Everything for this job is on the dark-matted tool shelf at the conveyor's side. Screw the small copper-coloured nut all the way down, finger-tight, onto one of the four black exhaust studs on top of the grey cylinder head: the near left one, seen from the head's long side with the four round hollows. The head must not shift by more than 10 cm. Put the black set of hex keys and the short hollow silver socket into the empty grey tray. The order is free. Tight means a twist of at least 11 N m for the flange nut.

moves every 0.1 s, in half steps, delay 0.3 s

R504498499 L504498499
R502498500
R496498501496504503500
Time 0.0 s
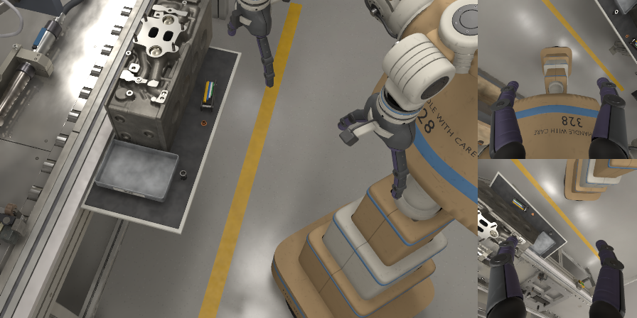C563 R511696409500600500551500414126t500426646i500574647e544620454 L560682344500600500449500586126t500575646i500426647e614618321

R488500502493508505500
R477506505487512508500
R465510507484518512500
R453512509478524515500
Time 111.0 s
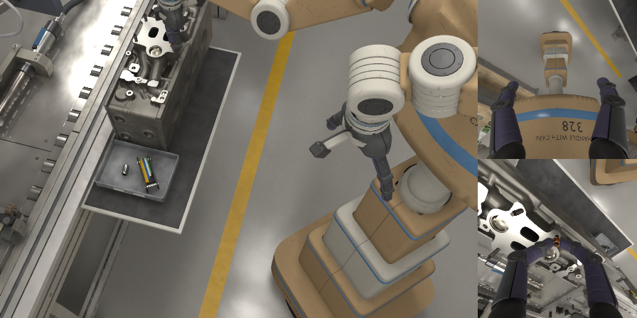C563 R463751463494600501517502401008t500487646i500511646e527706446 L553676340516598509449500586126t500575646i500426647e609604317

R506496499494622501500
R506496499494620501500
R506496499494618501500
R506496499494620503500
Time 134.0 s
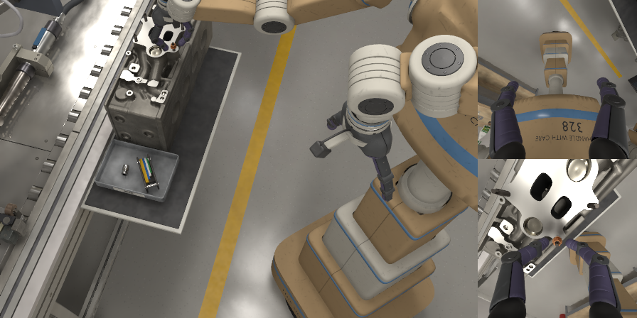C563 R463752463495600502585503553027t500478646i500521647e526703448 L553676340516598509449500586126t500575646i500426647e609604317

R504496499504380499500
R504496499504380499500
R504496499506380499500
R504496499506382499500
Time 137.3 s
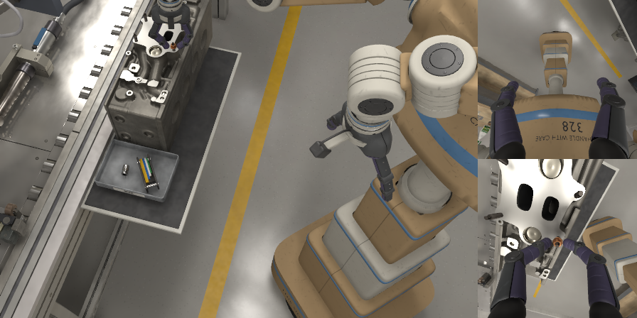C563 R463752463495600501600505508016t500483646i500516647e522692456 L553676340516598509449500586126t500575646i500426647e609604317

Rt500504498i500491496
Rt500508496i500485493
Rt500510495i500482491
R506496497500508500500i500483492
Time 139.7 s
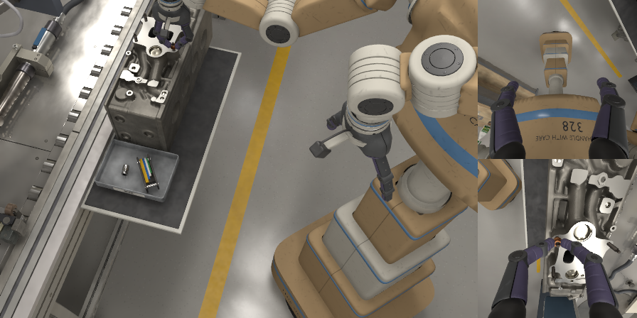C563 R462752463494600501408494539007t500488645i500512647e531709446 L553676340516598509449500586126t500575646i500426647e610604317

R506496497494618501500
R506496497494622501500
R506496497494620501500
R506496497494622501500
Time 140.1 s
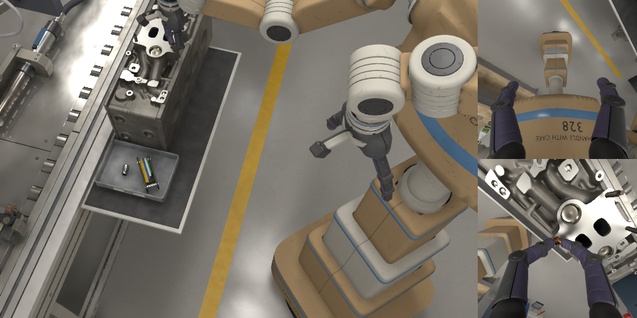C563 R462752463495600501473497596007t500488645i500512647e530708448 L553676340516598509449500586126t500575646i500426647e610604317

R506496499494618501500
R506496499494620501500
R506496499494618501500
R506496497494618501500
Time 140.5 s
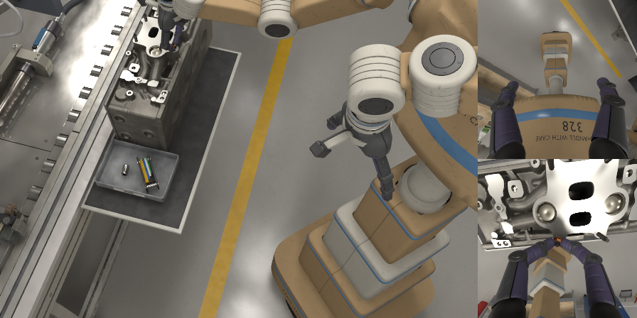C563 R462752463495600501549502587007t500488645i500512647e528706448 L553676340516598509449500586126t500575646i500426647e610604317

R506496497494618501500
R506496499494618501500e477468479
R506496499494622501500
R506496497494612501500
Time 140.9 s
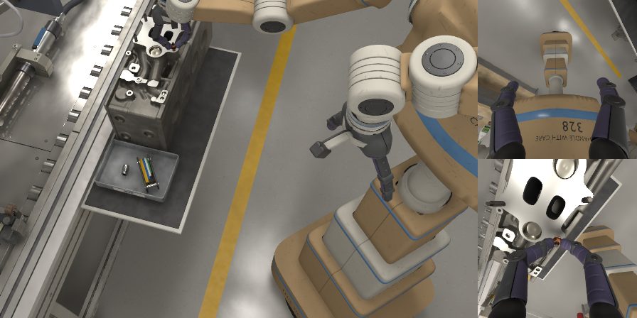C563 R463752463494600501599505516007t500487646i500511646e524701447 L553676340516598509449500586126t500575646i500426647e609604317

R506496497496570501500
hold
R508494499500504500500
hold
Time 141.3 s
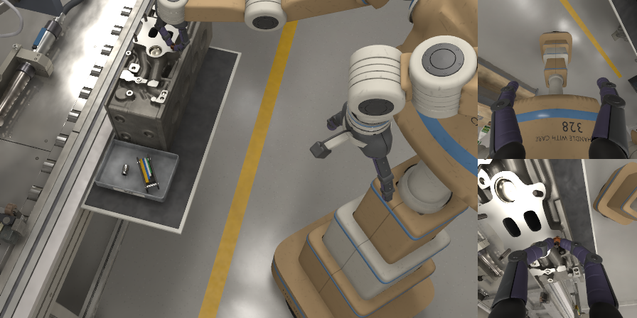C563 R463752463494600501571505430007t500487646i500511646e519693442 L553676340516598509449500586126t500575646i500426647e609604317

Rt500511495i500487494
Rt500509496i500490496
Rt500503499i500496499
Rt500499500i500501500
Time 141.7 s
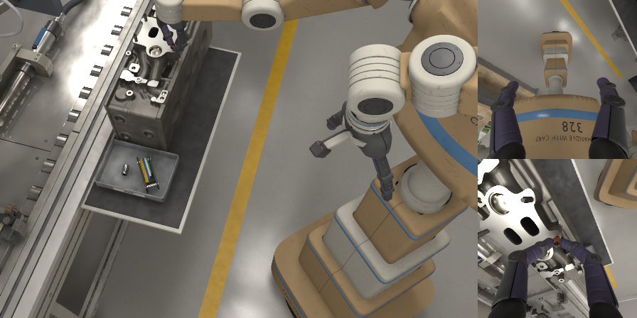C563 R463752463494600501567504426007t500487646i500510646e519693442 L553676340516598509449500586126t500575646i500426647e609604317

R506496499t500497500i500503500
Rt500495500i500505500
Rt500491500i500510500
Rt500494500i500510500
Rt500497500i500506500
R508494499502492500500i500502500
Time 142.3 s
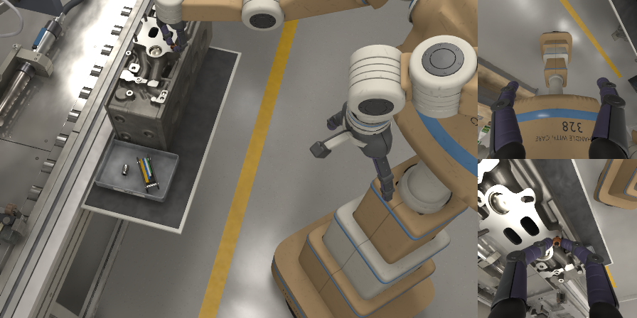C563 R463752463494600501567504426013t500484646i500513646e519693442 L553676340516598509449500586126t500575646i500426647e609604317

R508494499504450499500
R506494499506406499500e519530518
R506494499506384499500
R508496499506378499500
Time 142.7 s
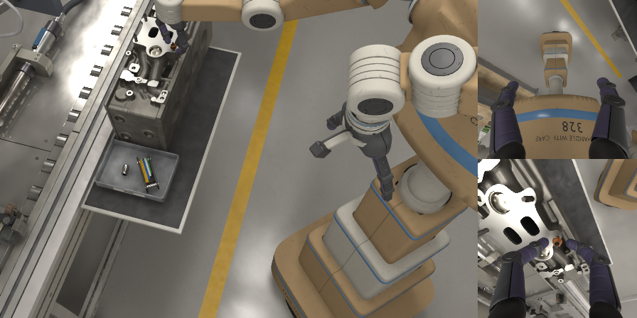C563 R463752463495600501572505431027t500478646i500522646e520694443 L553676340516598509449500586126t500575646i500426647e609604317

R508496499506378499500
R506496497506380499500
R504496497506382499500
R504496499506380499500
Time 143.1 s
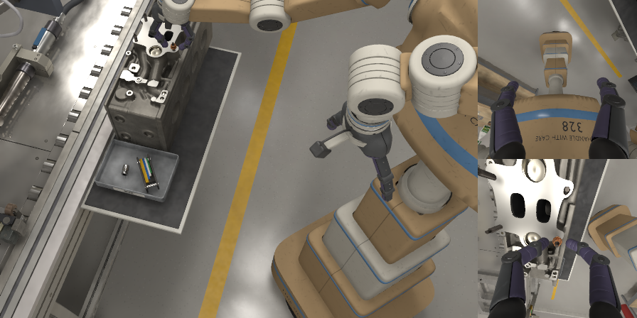C563 R463752463495600502600505499027t500478646i500522646e524700446 L553676340516598509449500586126t500575646i500426647e609604317

R504496499506380499500
R504494499506380499500
R504496499506380499500
R504496499506382499500
